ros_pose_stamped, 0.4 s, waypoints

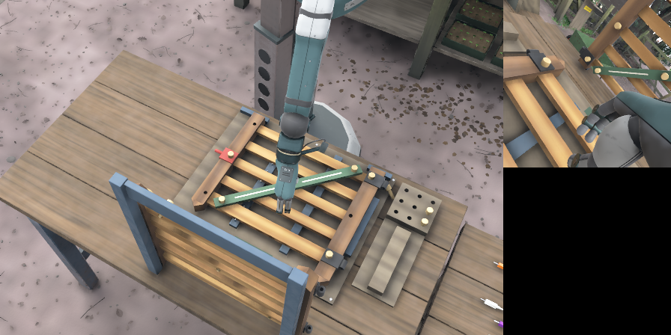R 405 -560 87, 0 -1 -100, 51 -86 1, 27, tips 15 26 125, 24 68 126, 7 68 125. Base. Camera 846 -1114 1397, -38 37 -85, 70 72 0
pose: {position: {x: 0.4053, y: -0.5599, z: 0.0874}, orientation: {x: 0.965, y: 0.264, z: 0.000, w: 0.006}}
gripper: {position: 0.0267}
thumb: {thumb_x: 0.0150, thumb_y: 0.0261, thumb_z: 0.1245}
index: {index_x: 0.0243, index_y: 0.0676, index_z: 0.1256}
middle: {middle_x: 0.0066, middle_y: 0.0680, middle_z: 0.1255}
base: {forward: 0.0000, left: 0.0000, turn_left: 0.000}

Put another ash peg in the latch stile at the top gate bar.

pose: {position: {x: 0.5249, y: -0.4396, z: 0.0837}, orientation: {x: 0.923, y: 0.384, z: 0.003, w: 0.001}}
gripper: {position: 0.0268}
thumb: {thumb_x: 0.0152, thumb_y: 0.0260, thumb_z: 0.1248}
index: {index_x: 0.0243, index_y: 0.0677, index_z: 0.1256}
base: {forward: 0.0001, left: 0.0000, turn_left: 0.000}
